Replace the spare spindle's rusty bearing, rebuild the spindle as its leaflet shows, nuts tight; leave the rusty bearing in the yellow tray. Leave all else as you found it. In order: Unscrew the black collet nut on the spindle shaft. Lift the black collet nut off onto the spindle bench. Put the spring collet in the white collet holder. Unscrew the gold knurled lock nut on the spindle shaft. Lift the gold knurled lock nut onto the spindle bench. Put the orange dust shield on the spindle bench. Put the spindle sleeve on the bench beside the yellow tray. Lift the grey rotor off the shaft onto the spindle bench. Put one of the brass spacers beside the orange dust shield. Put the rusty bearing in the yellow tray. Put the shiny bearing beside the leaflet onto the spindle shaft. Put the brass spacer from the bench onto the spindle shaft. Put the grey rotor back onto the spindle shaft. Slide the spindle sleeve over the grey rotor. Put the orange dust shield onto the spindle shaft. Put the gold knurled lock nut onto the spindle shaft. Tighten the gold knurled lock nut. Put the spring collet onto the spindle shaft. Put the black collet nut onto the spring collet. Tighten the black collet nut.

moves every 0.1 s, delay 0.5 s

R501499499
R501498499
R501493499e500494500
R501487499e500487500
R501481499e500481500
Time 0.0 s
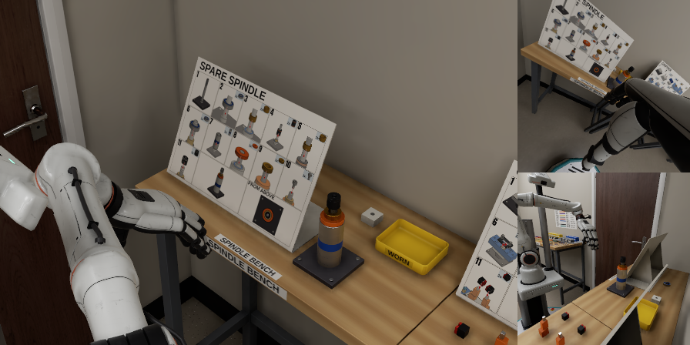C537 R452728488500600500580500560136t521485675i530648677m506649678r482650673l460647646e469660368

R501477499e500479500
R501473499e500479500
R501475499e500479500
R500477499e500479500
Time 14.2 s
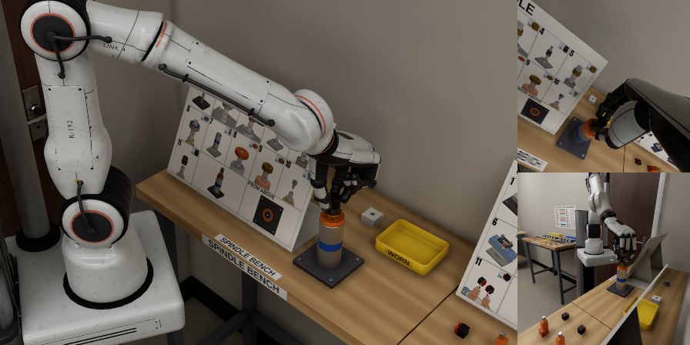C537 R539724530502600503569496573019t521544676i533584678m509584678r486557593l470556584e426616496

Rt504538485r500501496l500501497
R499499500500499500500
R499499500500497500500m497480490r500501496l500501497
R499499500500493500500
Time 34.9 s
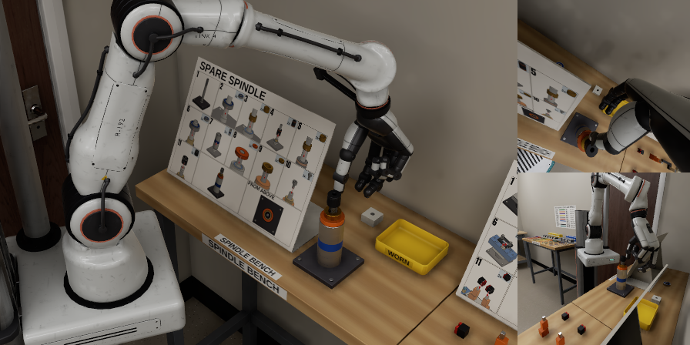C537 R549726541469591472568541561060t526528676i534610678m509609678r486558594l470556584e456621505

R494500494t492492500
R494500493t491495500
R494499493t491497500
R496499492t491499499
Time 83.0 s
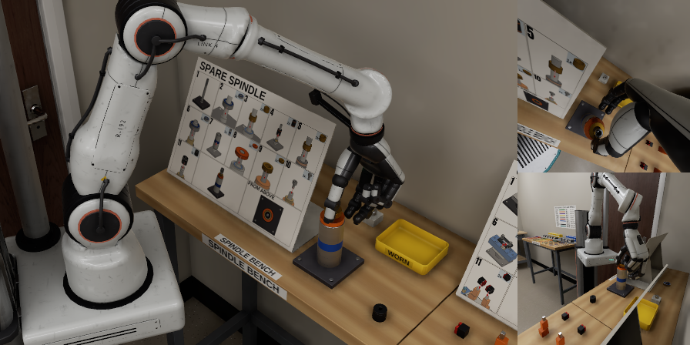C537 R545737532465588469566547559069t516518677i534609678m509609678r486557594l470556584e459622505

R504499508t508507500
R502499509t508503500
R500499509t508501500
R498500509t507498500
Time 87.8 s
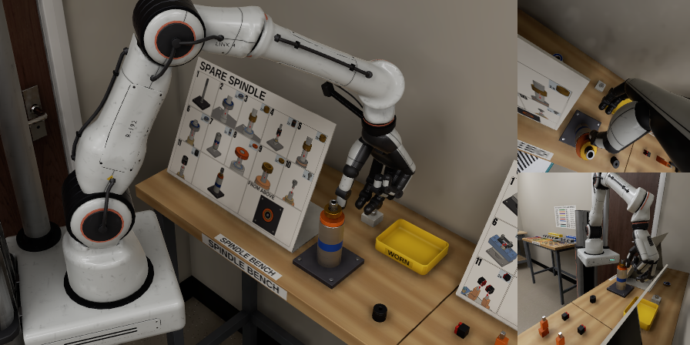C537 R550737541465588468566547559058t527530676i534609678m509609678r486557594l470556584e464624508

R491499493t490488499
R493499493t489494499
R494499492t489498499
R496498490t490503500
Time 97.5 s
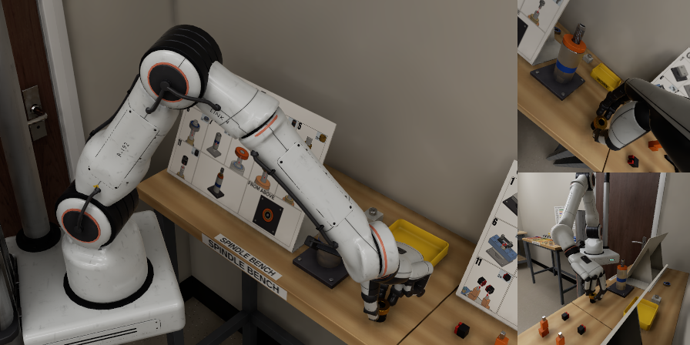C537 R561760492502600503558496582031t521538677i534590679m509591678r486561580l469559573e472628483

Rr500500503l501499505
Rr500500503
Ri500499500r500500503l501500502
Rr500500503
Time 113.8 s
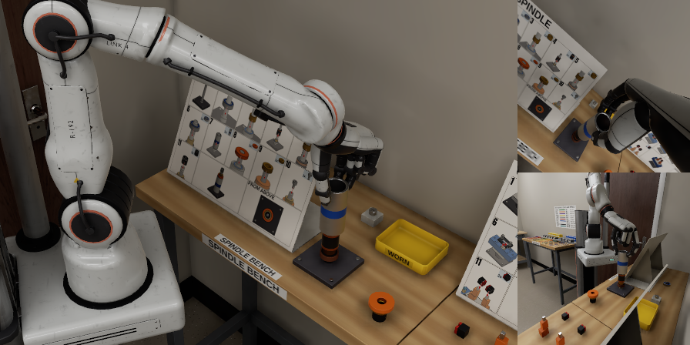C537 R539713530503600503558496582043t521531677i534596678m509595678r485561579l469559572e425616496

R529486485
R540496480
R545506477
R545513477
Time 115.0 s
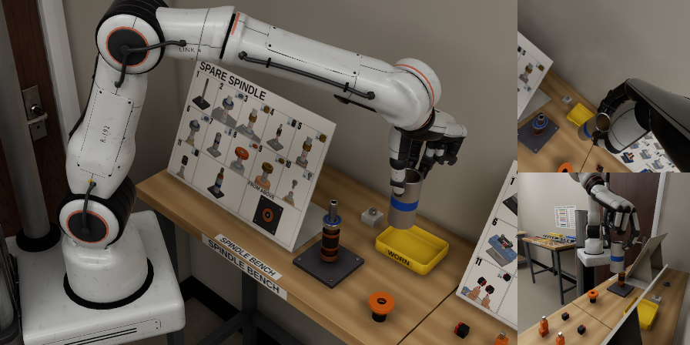C537 R574704514501600503557497582043t521531677i534596678m509595678r485561579l469559572e459621493

R508542495
R504535498
R500523500
R499512500t499518496i499493498
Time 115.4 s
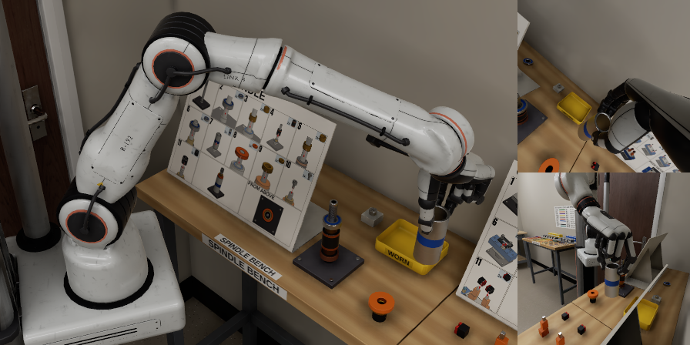C537 R586723508501600503557497582043t521531677i534596678m509595678r485561579l469559572e474628490

R498504500
hold
R499498501
hold
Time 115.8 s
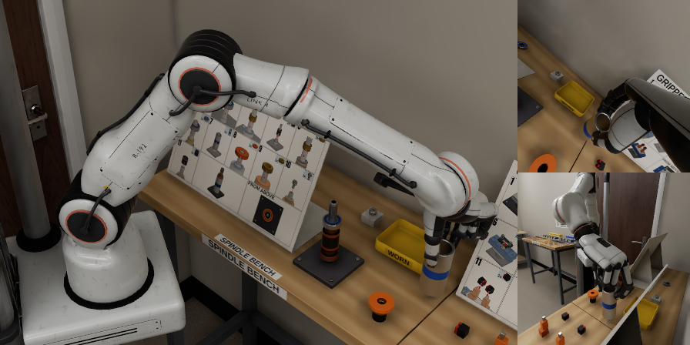C537 R589739507501600503558497582043t521531677i534596678m509595678r485561579l469559572e481633488

hold
hold
R498504500
R498510500t501514497i499495499m500492497
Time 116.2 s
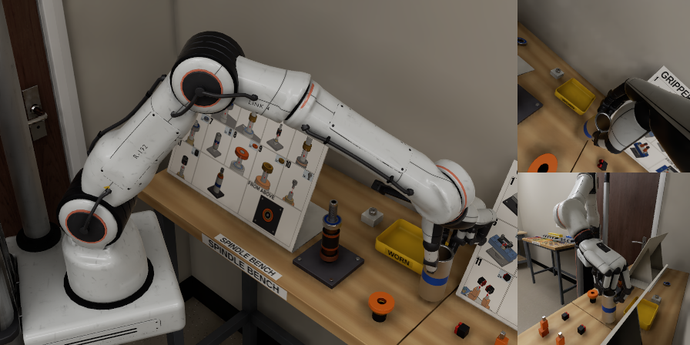C537 R589740507502600503558496582043t520531677i534596677m509596678r485561579l469559572e481633488

R498508499t500505499i500498500m500497499
Rt500499500i500501500m500501500
Rt500499500i500501500
Rt500499500i500502500m500502500
Rt500498500i500502500m500502500
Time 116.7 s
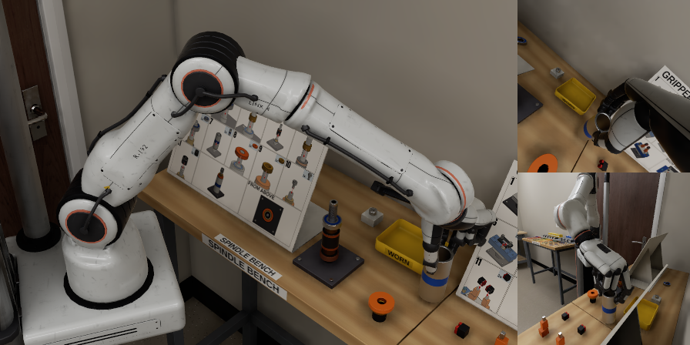C537 R589742507502600503558496582043t520531677i534596677m509596678r485561579l469559572e481633488

Rt500495500i500507500m500507500r500499502l500499502
Rt500494500i500511500m500511500
Rt501497500i500508500m500509500r500497508l501497507
Rm500504500r500498505l501499504
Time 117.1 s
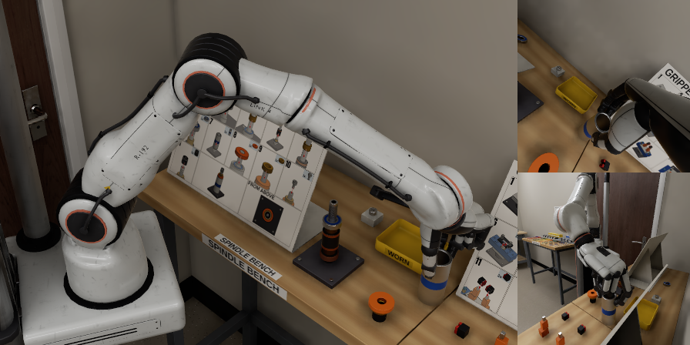C537 R589743507502600503558496582047t521529677i534598678m509598678r485561579l469559572e482634488

Rr501496506l501498507
Rr501497505l501499506
hold
Rr500500503
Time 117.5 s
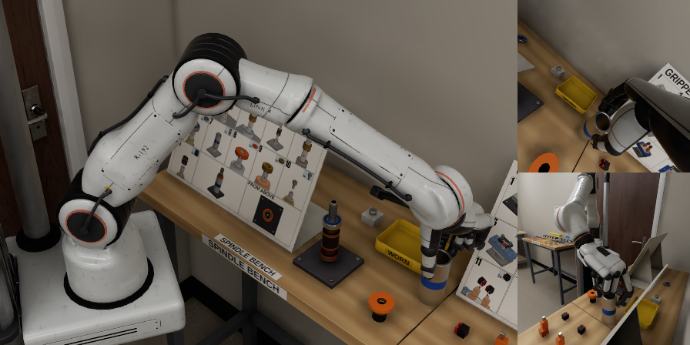C537 R589743507502600503558496582063t521524677i534608678m509608678r486559583l469558575e482634488

Rr499501502l500500501
hold
Rr500501502
R499498500
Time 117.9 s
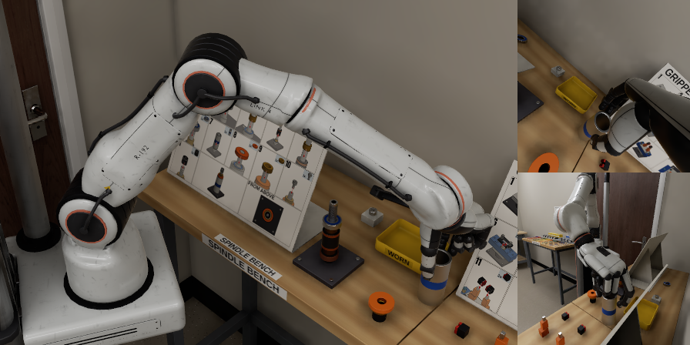C537 R589743507502600503558496582063t521524677i534608678m509609678r487555591l470556583e482634488

R499492500r500501501
R499483501t500503500i500498500m500497500
R496467502t500505500i500495500m500495500
R492455503t500501500i499500500m500499500
R485450507t500505499i500498500m500498499r500500499l501500499
R477452511t500501500i500498500m500498500r500501500l501500500
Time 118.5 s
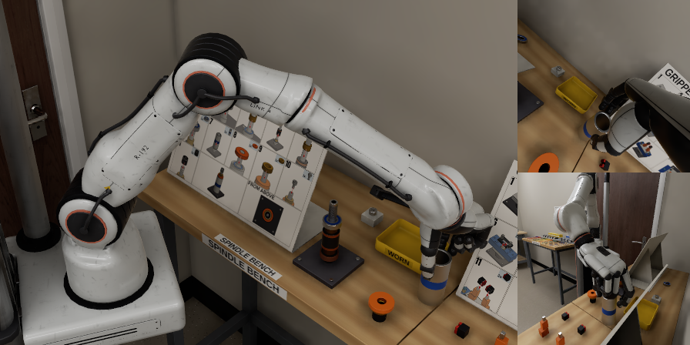C537 R589742507502600503558496582063t521524677i534608678m509609678r486557594l469556584e481634488

R468459515t500504500i500498500m500497500r500500499
R462465518t501510499i500495499m500494499r500501496l500500497
R456473521t500501500i500499500m500499500r500500501l500500501
R453481523t500497500i500501500m500502500r500500502
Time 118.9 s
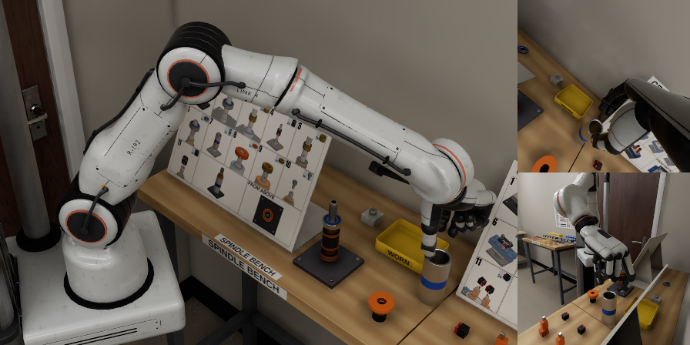C537 R587728508503600503558496582057t521527677i533606678m509606678r486557594l469556584e476630489

R451490524i500502501
R450498524
R452509523
R455519522
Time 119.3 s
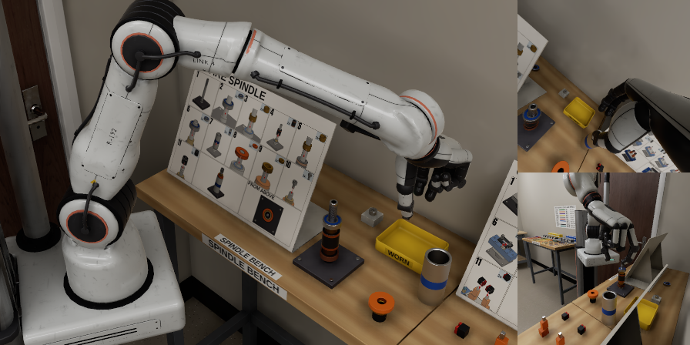C537 R570710515504600503558496581044t522535676i534601677m509600677r486557591l470556583e454620494

R466530516
R478538510
R490544504
R497547501
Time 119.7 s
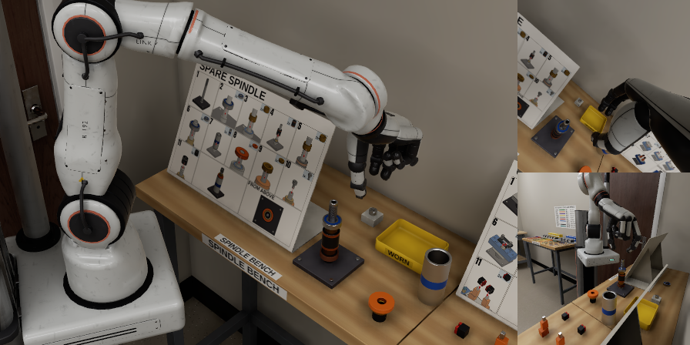C537 R552708524504600503558496581052t522530676i534603678m509604678r486557594l470556585e438616496

R499547500
R499543499
R499534499
R500522499
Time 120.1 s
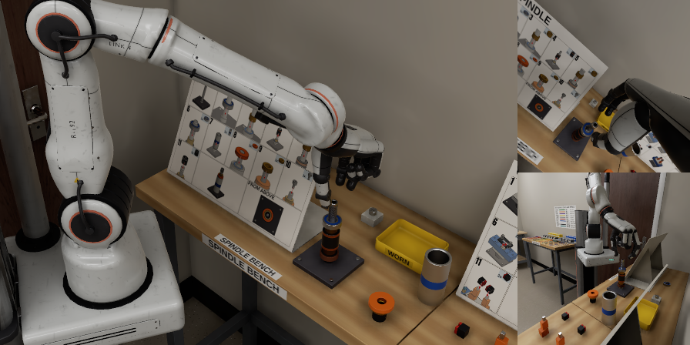C537 R539722530503600503558496582052t522530676i534603678m509604678r486557594l470556585e428616496

R499510499
hold
hold
Rt500503500i500496499m500498500
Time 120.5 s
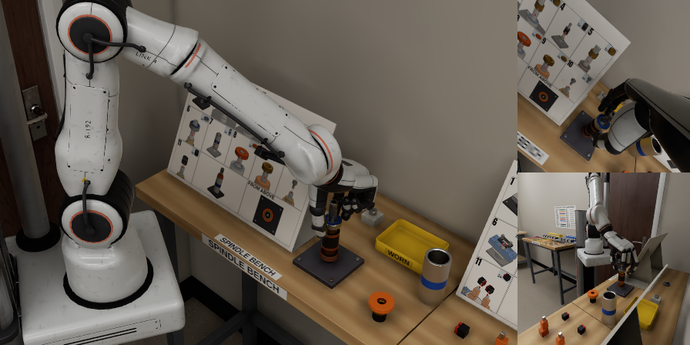C537 R539743530501600503558497582052t522530676i534603678m509604678r486557594l470556585e442617497

Rt500505500i500494499m500496500
Ri500495500m500496500
Rt499503500i500497500m500496500
Rt499503500i500497500m500496500
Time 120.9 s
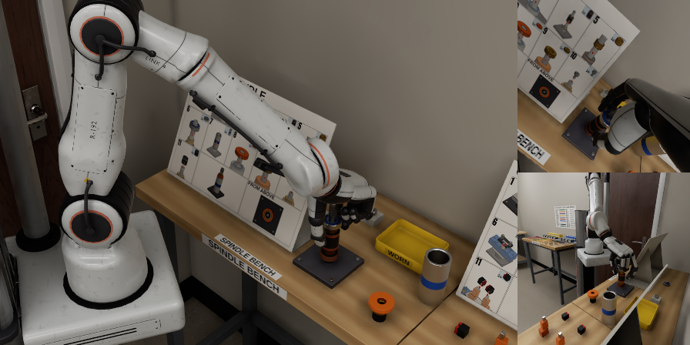C537 R538746530502600503558496582052t522530676i534603678m509604678r486557594l470556585e443617497

Ri500496500m500496500
Rt500503500m500496500
Rt500503500i500496500m500496500
Rt500503500i500496500m500496500
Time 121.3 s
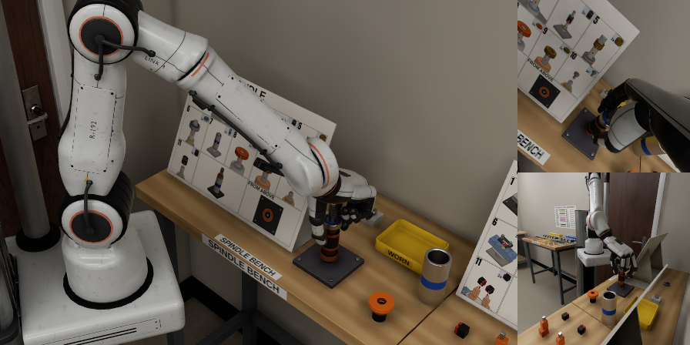C537 R538746530502600503558496582043t522534676i534598678m509600678r486557594l470556585e443617497

Rt500503500i500496500m500496500
Rt500504500i500496500m500496500
Rt500499500i500496500m500496500
Rt500503499i500499499m500499499r500500499l500500499
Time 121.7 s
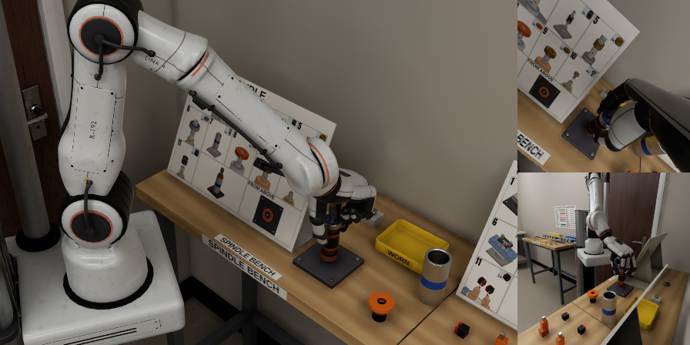C537 R538746530502600503558496582034t521538676i534593678m509594678r486557594l470556585e443617497

Rt501510498i499497499m500497499r500500496l500500497
Rt502517496i499494498m500494497l501500496
Rt502517496i499493498m500493497r500500496l501501496
Rt501517496i499491498m500492497r500500496l501501496
Rt501516496r500500496
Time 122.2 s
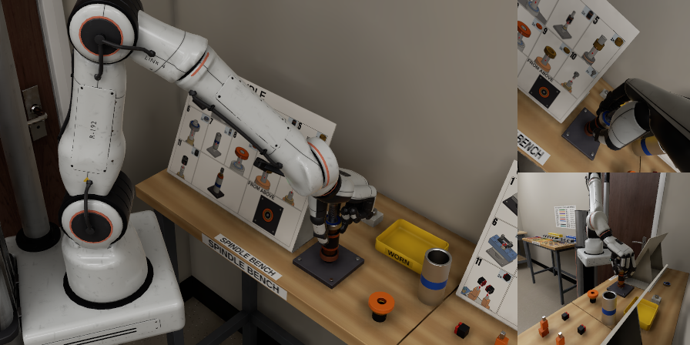C537 R539746530502600503558496582029t521538676i534589678m509590678r486557594l470556585e443617497

Rr500501496l501501497
Rr500501496l500501497
hold
R500498500r499501496l500501497
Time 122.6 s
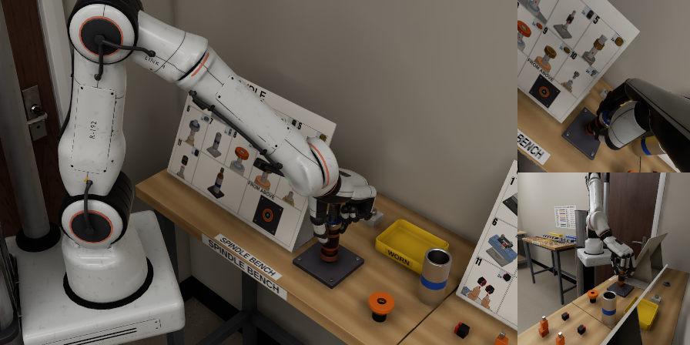C537 R538746530502600503558496582026t522541676i534589678m509590677r486557589l470557580e443617497

R500489500
R500478500r499501497l500501497
R500465500
R500455500r500502498
